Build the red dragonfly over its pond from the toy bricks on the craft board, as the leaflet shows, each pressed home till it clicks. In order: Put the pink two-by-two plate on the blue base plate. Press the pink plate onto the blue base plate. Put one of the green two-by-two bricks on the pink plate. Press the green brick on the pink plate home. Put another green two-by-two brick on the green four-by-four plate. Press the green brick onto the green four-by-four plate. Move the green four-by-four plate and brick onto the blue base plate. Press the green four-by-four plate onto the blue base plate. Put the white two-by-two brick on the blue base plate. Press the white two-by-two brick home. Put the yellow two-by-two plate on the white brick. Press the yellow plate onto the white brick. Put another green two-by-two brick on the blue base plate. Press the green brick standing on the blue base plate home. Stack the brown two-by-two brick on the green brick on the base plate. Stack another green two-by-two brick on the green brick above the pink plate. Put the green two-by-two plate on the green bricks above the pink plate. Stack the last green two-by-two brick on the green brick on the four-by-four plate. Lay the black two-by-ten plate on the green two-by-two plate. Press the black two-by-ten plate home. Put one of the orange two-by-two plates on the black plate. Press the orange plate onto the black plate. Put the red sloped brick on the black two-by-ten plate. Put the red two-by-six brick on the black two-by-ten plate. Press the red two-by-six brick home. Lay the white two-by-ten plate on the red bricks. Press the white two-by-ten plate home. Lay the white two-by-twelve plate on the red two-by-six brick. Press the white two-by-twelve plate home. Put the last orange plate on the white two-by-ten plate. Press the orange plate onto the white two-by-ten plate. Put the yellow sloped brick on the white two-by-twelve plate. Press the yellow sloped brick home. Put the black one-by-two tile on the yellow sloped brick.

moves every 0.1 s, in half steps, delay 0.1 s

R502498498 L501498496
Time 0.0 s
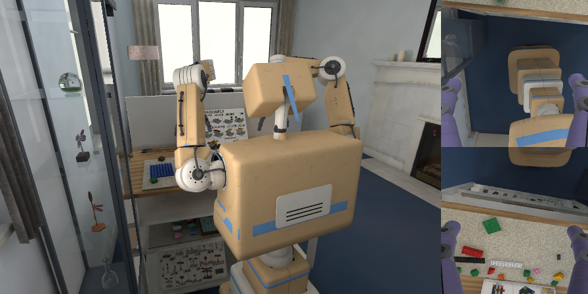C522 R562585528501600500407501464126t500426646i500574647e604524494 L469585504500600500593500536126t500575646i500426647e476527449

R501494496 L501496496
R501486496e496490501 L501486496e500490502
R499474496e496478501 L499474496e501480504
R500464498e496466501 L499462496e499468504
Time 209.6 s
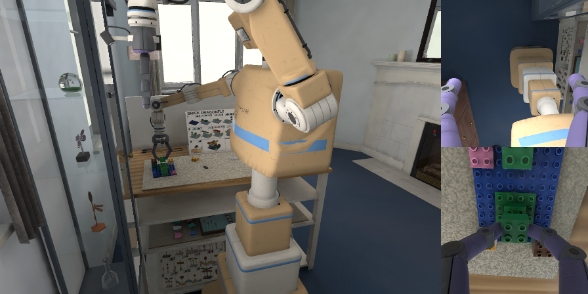C522 R418645578501600500404502472025t500479646i500521646e465556576 L458531396496600499477501597126t500575646i500426647e515475396

R505502495500500502500
R506510491503498504500
R507510492
R503508495
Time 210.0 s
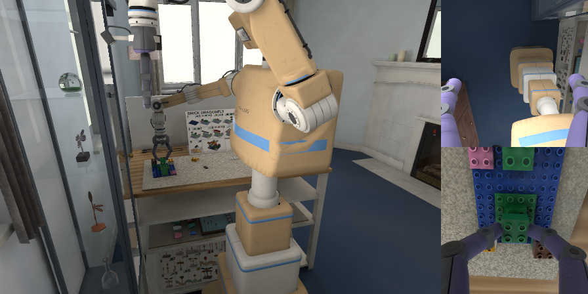C522 R418646577500600501404501472025t500479646i500521646e466557576 L458530397496600499477500597126t500575646i500426647e515475396

R504506497
R504506499
hold
hold
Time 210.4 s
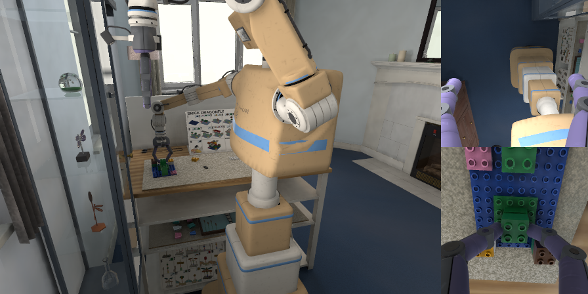C522 R418648577500600502404501471025t500479646i500521646e466558576 L458531396496600499477501597126t500575646i500426647e515475396

hold
R506500499
R505504497
R504508497
R504510499
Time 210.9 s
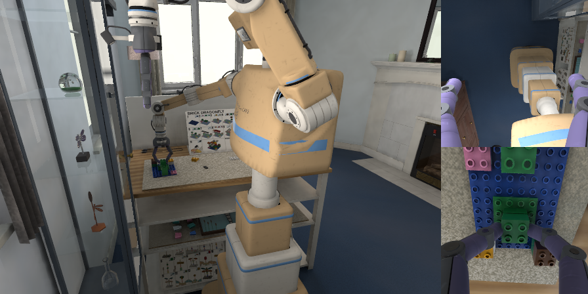C522 R418649577500600502404500471025t500480645i500521646e466558576 L459530396496600499477500597126t500575646i500426647e515475396

R504512499
R504510497
R504510497
hold
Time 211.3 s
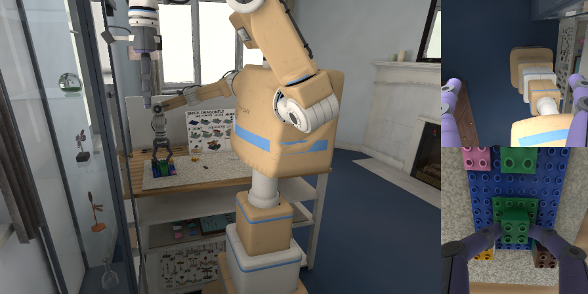C522 R418649577500600502404500471025t500480645i500521646e465559575 L459531396496600499477500597126t500575646i500426647e515475397

hold
R504502497
R504496497t500518493i500473489
R504496497t500506498i500490497
Rt500499500i500501500
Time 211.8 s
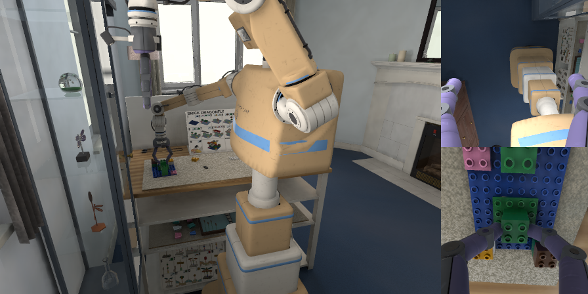C522 R418649577500600502404500471025t500479645i500521646e465559575 L458531397496600499477501597126t500575646i500426647e515475397

Rt500497500i500503500
Rt500496500i500505500
Rt500494500i500506500
Rt500495500
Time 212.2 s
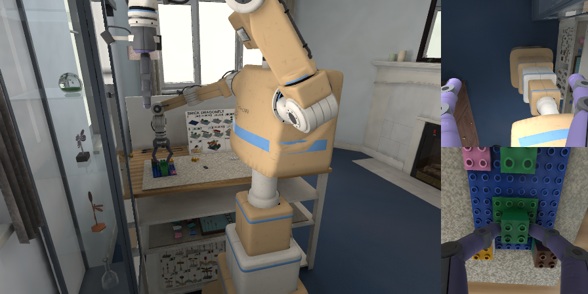C522 R418649577500600502404500471034t500475646i500525646e466559575 L458531397496600499477501597126t500575646i500426647e515475396

hold
R504490499t500498500i500502500
R506472499
R510450500500498500500
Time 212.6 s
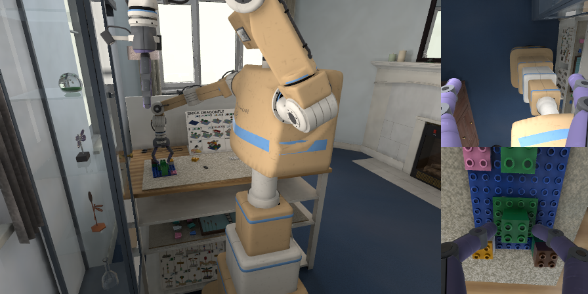C522 R418649577500600502404500471042t500470646i500529646e466558575 L458530396496600499477501597126t500575646i500426647e515475396

R534444505500490500500
R561454510500480500500
R585472517500470498500
R596492519498466498500
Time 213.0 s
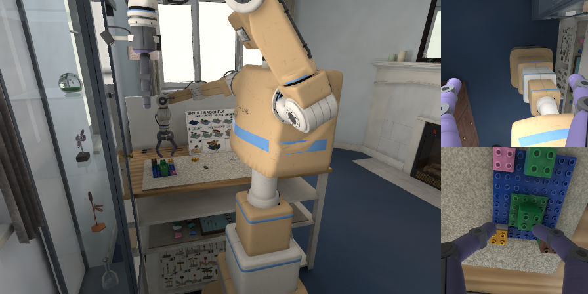C522 R426639579499600502408500462043t500470646i500530646e473553585 L458530397496600499477500597126t500575646i500426647e515475396

R600504520498464498500
R602506520498462498500
R600506520500462498500
R602508520500462498500
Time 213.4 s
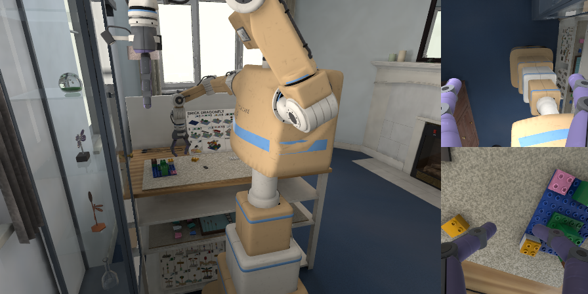C522 R446640584500600502420501439043t500470646i500530646e488547596 L459531397496600499477500597126t500575646i500426647e515475396

R602508520498462498500
R600508520498462498500
R598506518498462500500
R596506519498462500500
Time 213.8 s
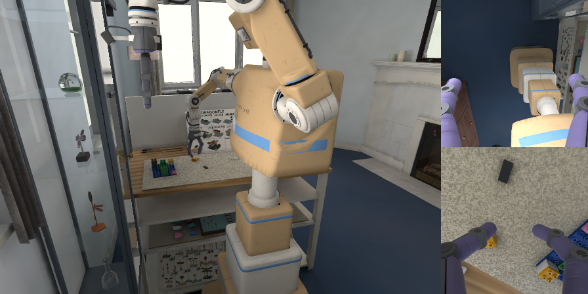C522 R466642589500600501440501420043t500470646i500530646e501538602 L459531397496600499477500597126t500575646i500426647e515475396

R596508521500464500500e544464507
R596508521500464498500
R598508520498464498500
R600508520500464500500
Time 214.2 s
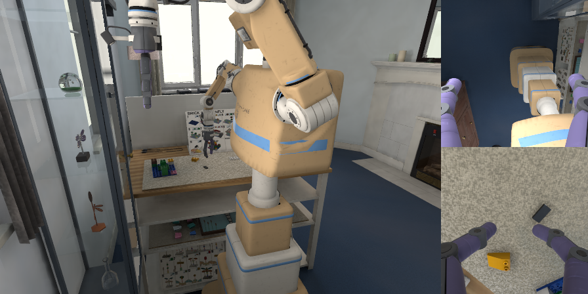C522 R486645593500600501463501407043t500470646i500530646e510530604 L459531397496600499476500597126t500575646i500426647e515475396

R598508518500462500500
R595506517500462500500
R587506517500466500500
R577506515500472500500
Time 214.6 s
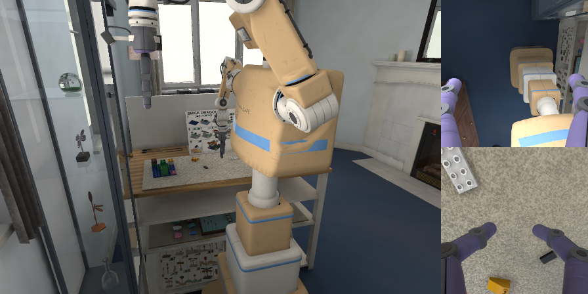C522 R505647598500600501489501401043t500470646i500530646e515524603 L459531396496600499477500597126t500575646i500426647e515475396

R562504512500478500500
R547502509500484500500
R527500504500490500500
hold
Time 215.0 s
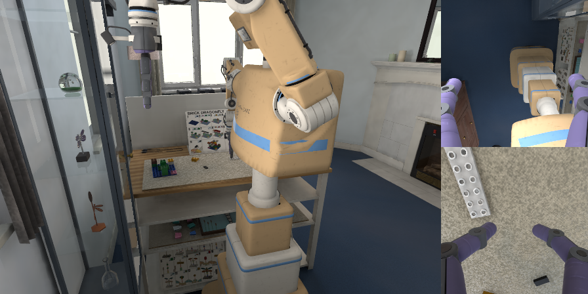C522 R516648600500600501504501400043t500470646i500530646e515524603 L459531397496600499477500597126t500575646i500426647e515475396

hold
hold
B497500500
B488500500
B475500500
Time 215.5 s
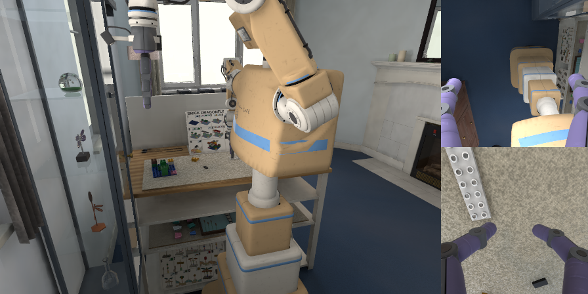C522 R517648600501600501505501400043t500470646i500530646e515524603 L459531397496600499477500597126t500575646i500426647e515475397

B463500500
B452501500
B443501500
B436500500
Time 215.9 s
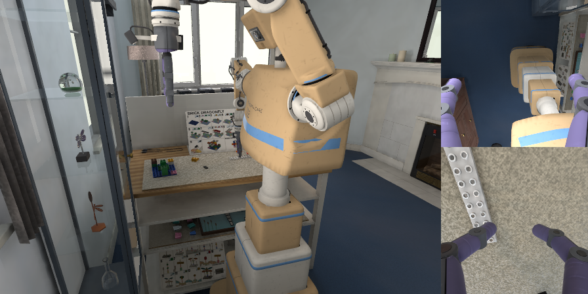C522 R531648604501600501505501400043t500470646i500530646e529524607 L473530400496600498477501597126t500575646i500426647e530475399

B433500500
B435501500
B439501500
B445500500
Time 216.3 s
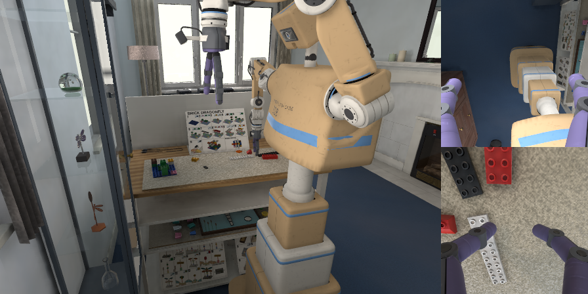C522 R557648610500600501505501400043t500470646i500530646e555524613 L499530406496600498477501597126t500575646i500426647e555475406

B453500500
B465500500
B479500500
hold
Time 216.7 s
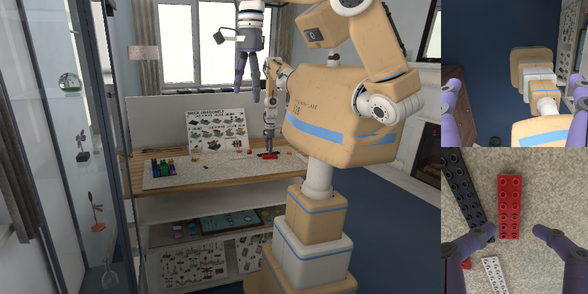C522 R576648614500600501505501400043t500470646i500530646e574524617 L519530411496600498477501597126t500575646i500426647e574475410

hold
hold
hold
hold
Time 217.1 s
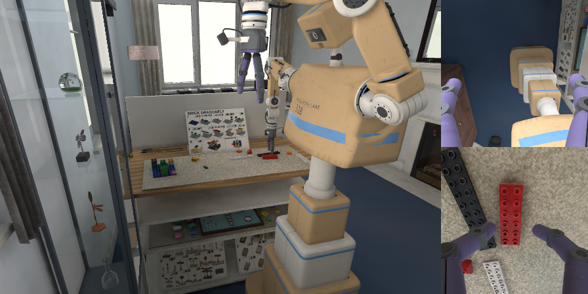C522 R577648614500600501505501400043t500470646i500530646e576524618 L519531411496600499477501597126t500575646i500426647e576475411

R507518503500498502500
R505536505
R503544504
R502536502
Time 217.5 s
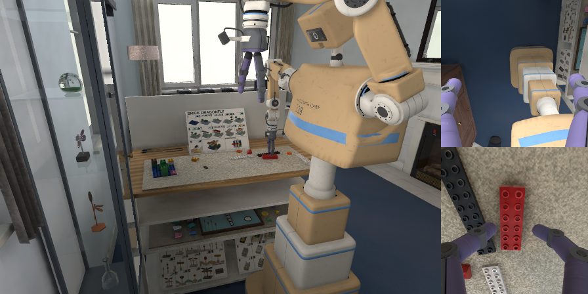C522 R578652615500600501506501400043t500470646i500530646e574528618 L520531411496600499476500597126t500575646i500426647e576475411

R502520500
hold
hold
Rt500505500i500495500
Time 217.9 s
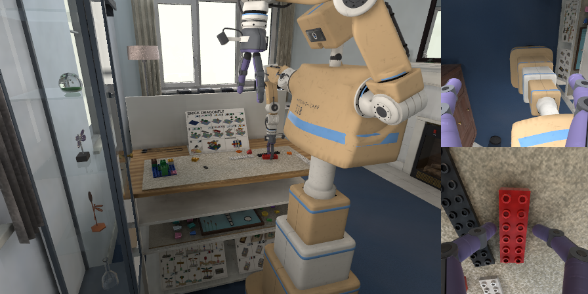C522 R578658616500600501506501400043t500470646i500530646e571533618 L520531411496600499477501597126t500575646i500426647e576475411

Rt500511500i500489500
Rt500511500i500489500
Rt500511500i500489500
Rt500503499i500494498
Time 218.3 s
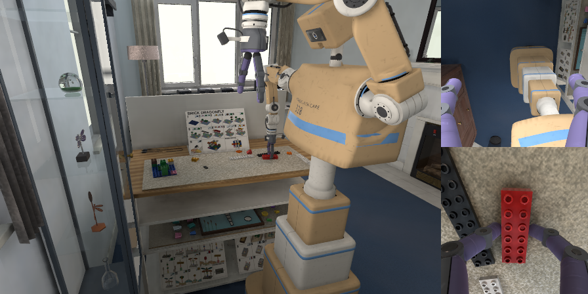C522 R578658616500600501506501400028t500478646i500523647e571533618 L520531411496600499476500597126t500575646i500426647e576475411

Rt500512495i500480492
Rt500521490i500468484
Rt500524489i500466483
Rt500525488i500465482
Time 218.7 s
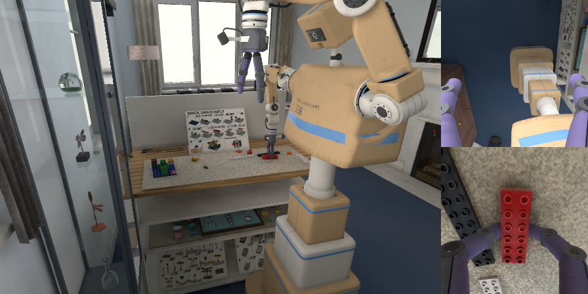C522 R578658616500600501506501400026t500479646i500521646e571533618 L520531411496600499476500597126t500575646i500426647e576475411

Rt500524489
hold
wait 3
R504498499
hold
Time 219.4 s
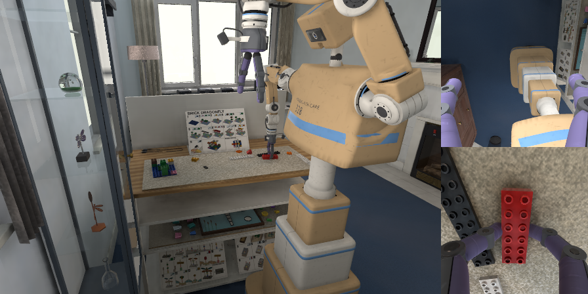C522 R578658616500600501505501400025t500480645i500521646e571533618 L520531411496600499476500597126t500575646i500426647e576475411

hold
hold
R504488489
R503482477
R502486463
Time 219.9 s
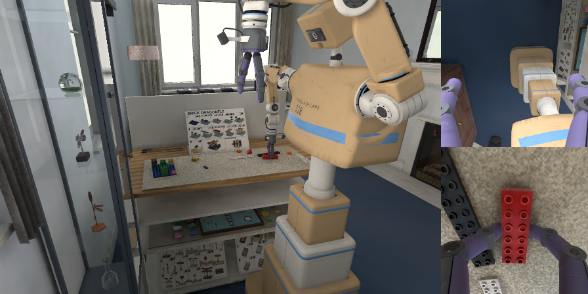C522 R578657615500600501505501400025t500480645i500521646e571533618 L520531411496600499476501597126t500575646i500426647e576475411

R502494453
R504504460
R503510475
R502508489
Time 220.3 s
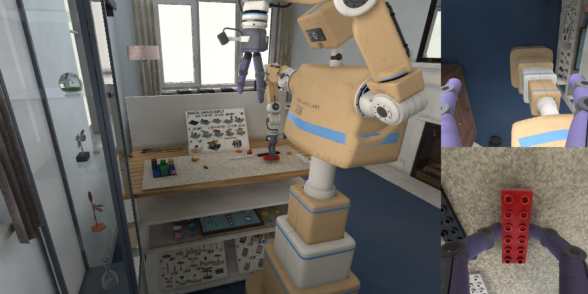C522 R578656607500600501506501400025t500480645i500521646e571533618 L520531411496600499476500597126t500575646i500426647e576475411

hold
R504498497
hold
hold
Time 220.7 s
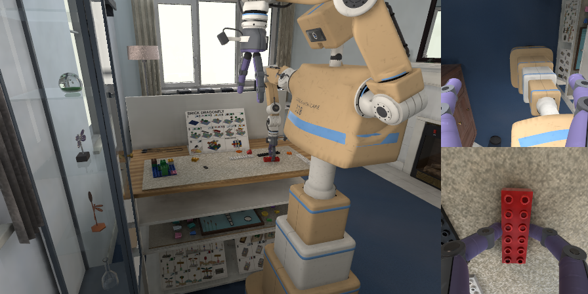C522 R578657606500600501505501400025t500480645i500521646e570535618 L520531411496600499476501597126t500575646i500426647e576475411

hold
Rt500513495i500481493
Rt500499500i500499500
Rt500498500i500502500
Rt500496500i500504500
Rt500494500i500506500
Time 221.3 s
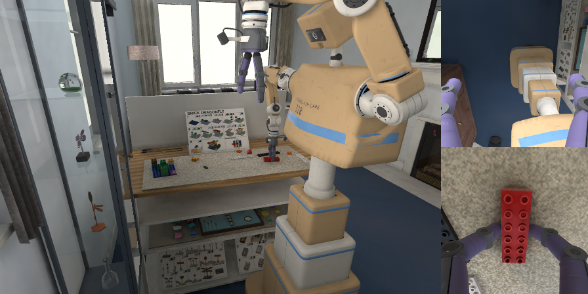C522 R578657606500600501506501400029t500477646i500523647e570535618 L520531411496600499476501597126t500575646i500426647e576475411

Rt500493500i500506500
Rt500496500i500503500
hold
R502492500
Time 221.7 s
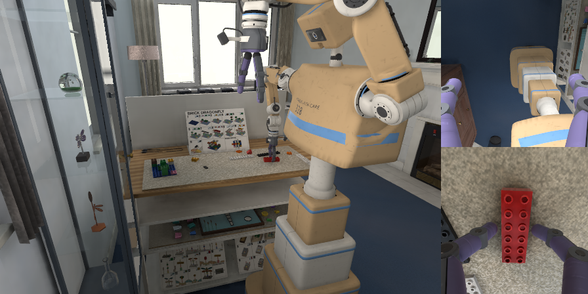C522 R578657606500600501505501400042t500471646i500529647e570535618 L520531411496600499476500597126t500575646i500426647e576475411

R502484500
R502474500
R502468498
R502472498
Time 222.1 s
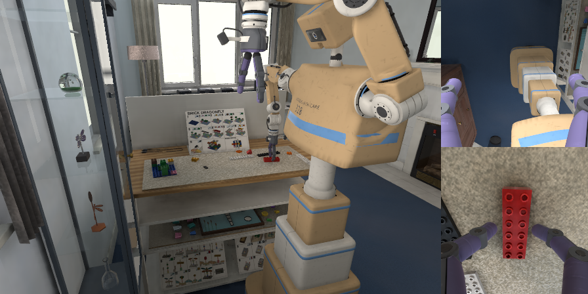C522 R578655606500600501505501400042t500471646i500529647e572532618 L520531411496600499476501597126t500575646i500426647e576475411

R502484500
hold
hold
hold
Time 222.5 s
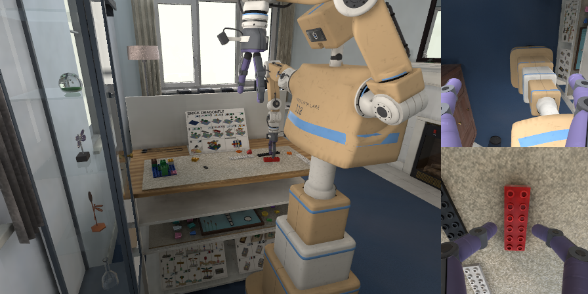C522 R578651606500600501506501400042t500471646i500529647e573528618 L520531411496600499476500597126t500575646i500426647e576475411

Rt500497501i500502501
Rt500487504i500513503
Rt500474504i500529503
Rt500464500i500538500
Rt500470497i500532497
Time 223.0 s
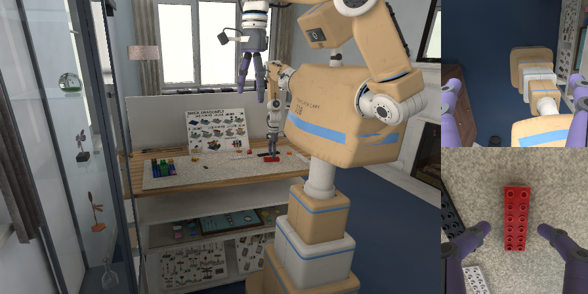C522 R578652606500600501506501400068t500457650i500542650e573528618 L520531411496600499476501597126t500575646i500426647e576475411

Rt500483497i500519496
Rt500490497
hold
Rt500497499
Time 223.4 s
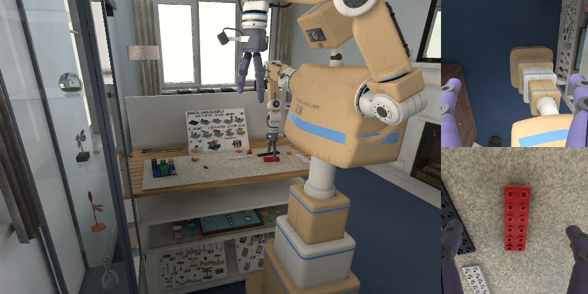C522 R578652606500600501506501400126t500427647i500573647e573529618 L520531411496600499476500597126t500575646i500426647e576475411

R502496510500496500500t500513500i500488500
R505494534500488500500
R506492558500482500500t500512500i500489500
R505492574500478500500t500507499i500490499
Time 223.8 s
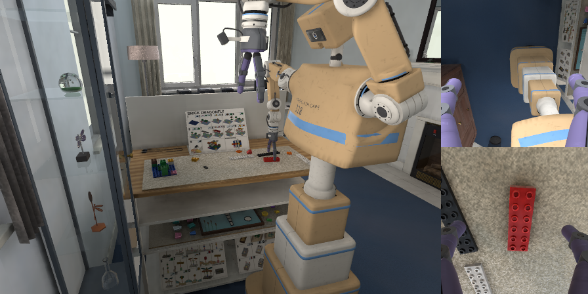C522 R578651609500600501509501400112t500435646i500564647e574528618 L520531411496600499476500597126t500575646i500426647e576475411

R504492579500476500500t500506500i500489500
R504492577500476500500t500505500i500489500e506498501
R503498563502480500500t500506500i500488499
R503510542502486502500t500507500i500488495
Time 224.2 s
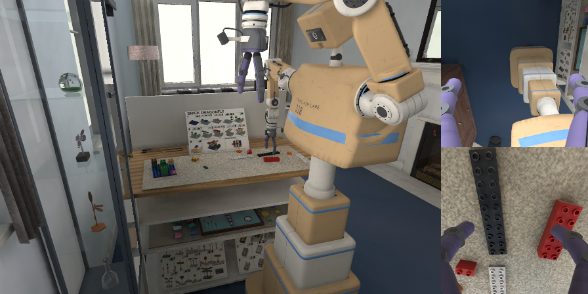C522 R579650625500600500526500403092t500443646i500552647e575526618 L520531411496600499477500597126t500575646i500426647e576475411

R503514524t500508500i500488490
R502508510t500508500i500487486
Rt500508497i500491489
Rt500508493i500497493
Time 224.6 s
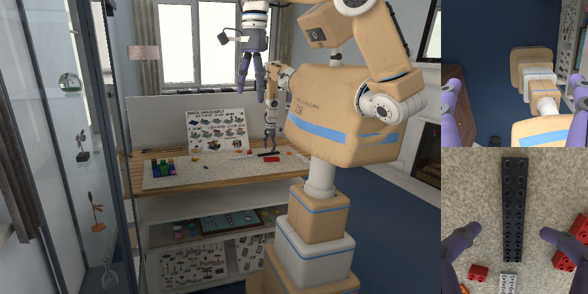C522 R579653631500600501532501405066t500453646i500535637e573529618 L520531411496600499476500597126t500575646i500426647e576475410

Rt500508490i500499498
Rt500511487
Rt500510496i500493498
Rt500498503i500499500
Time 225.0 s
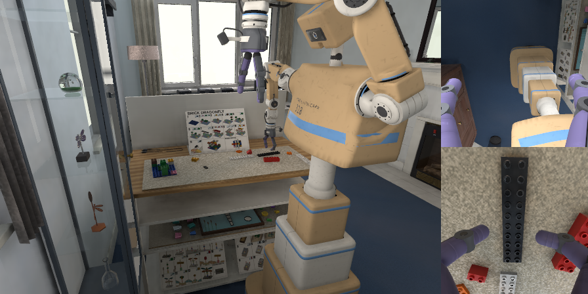C522 R579653631499600501532501405049t500465635i500531631e573529618 L520531411496600499476500597126t500575646i500426647e576475410

Rt500498500
R502500500t500500495
R502512500500498500500t500504494i500501500
R500524500t500505498i500492497
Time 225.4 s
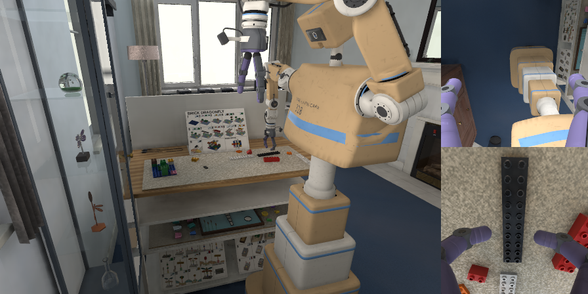C522 R579653632500600501531501405046t500467633i500529631e573529618 L520531411496600499476500597126t500575646i500426647e576475410

R498534498500498500500t500501499i500501500
R500534500t500501499i500497499
R500528500t500499499i500504501
R502518498i500503501
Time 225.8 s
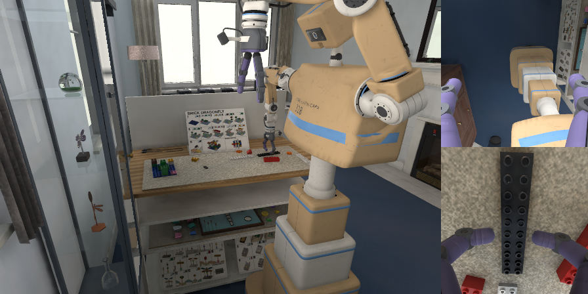C522 R578660632500600501533501406041t500470630i500527630e570537618 L520531411496600499476500597126t500575646i500426647e576475410

R504508497
hold
hold
Rt500509500i500493500
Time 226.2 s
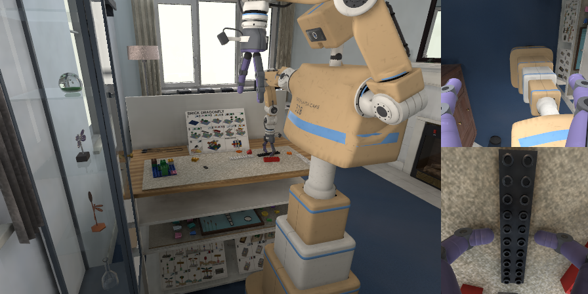C522 R578663632500600501533501405043t500469630i500530631e568540618 L520531411496600499476500597126t500575646i500426647e576475410

Rt500514500i500488500
Ri500488500
Rt500498499i500499499
R502498498t500498498i500497497
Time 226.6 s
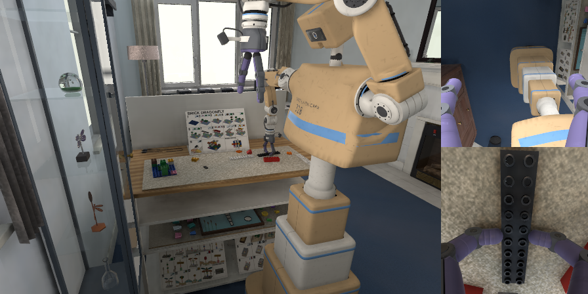C522 R578662632500600501533501405027t500480631i500523631e568540618 L520531411496600499476500597126t500575646i500426647e576475410

Rt500500498i500494496
Rt500503498i500494497
Rt500503500i500496500
hold
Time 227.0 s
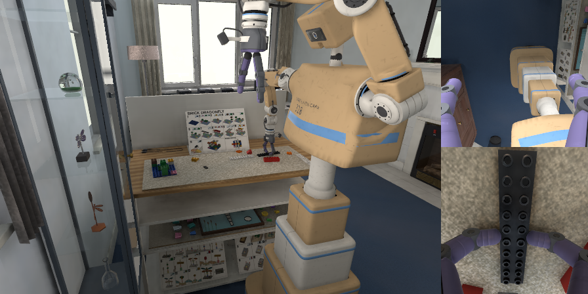C522 R578662632500600501533501405027t500477629i500520629e568540618 L520531411496600499476501597126t500575646i500426647e576475410

Rt500503500
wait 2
R502496498
R502492498
R502484498t500504499i500496499
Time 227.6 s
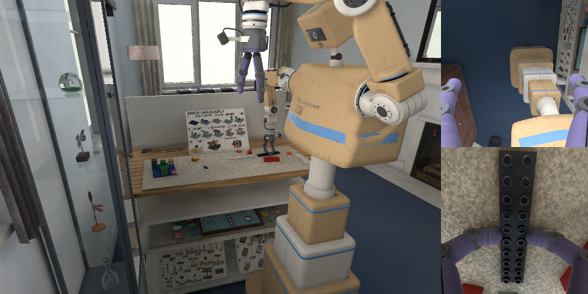C522 R578662632500600501533501405026t500478630i500520630e568540618 L520531411496600499476500597126t500575646i500426647e576475410

R502476500i500494498
R502466498t500504498i500493497
R502460498t500505498i500492497
R502462498i500491496
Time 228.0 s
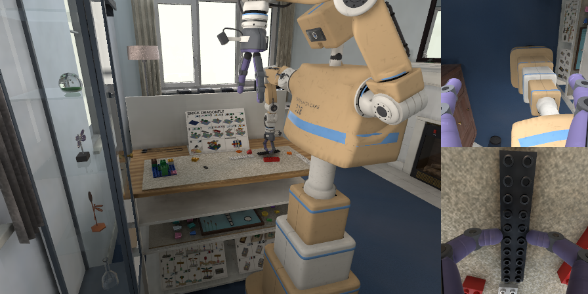C522 R578658632500600501533501405025t500479630i500521630e571535618 L520531411496600499476501597126t500575646i500426647e576475410

R502468500t500506497e506476499
hold
R502492500
hold
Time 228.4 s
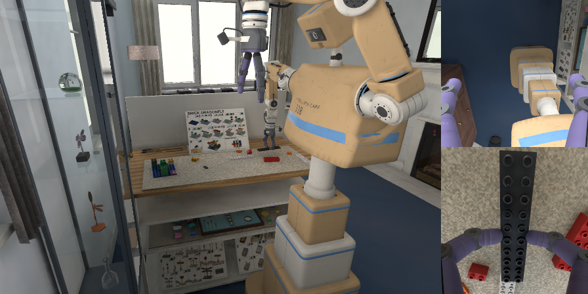C522 R578652632500600501533501406025t500479630i500520630e572529618 L520531411496600499476500597126t500575646i500426647e576475410

hold
hold
B505500500
B513500500
B522500500
